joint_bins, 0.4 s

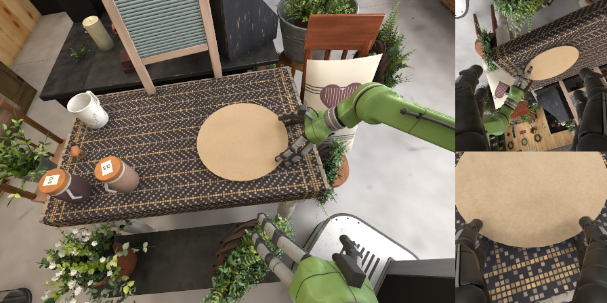R joints -7 -23 26 92 36 -64 79, 509 -78 24, 59 34 -73, 50 -87 0, 126, tips 18 -74 147, 18 74 147, -18 74 146, -18 -75 146. L joints 32 -37 26 140 97 -144 -113, 334 180 204, 47 -42 -78, 85 44 28, 126, tips 18 74 147, 18 -74 147, -18 -74 147, -18 74 147. Torso joints 720. Camera 369 263 606, 39 -30 -87, -76 -64 -11

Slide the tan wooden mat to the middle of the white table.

127 129 128 127 128 128 129 255 128 128 128 128 128 128 128 128 128 128 128 128 128 128 128 128 128 128 128 255 128 128 128 128 128 128 128 128 128 128 128 128 128
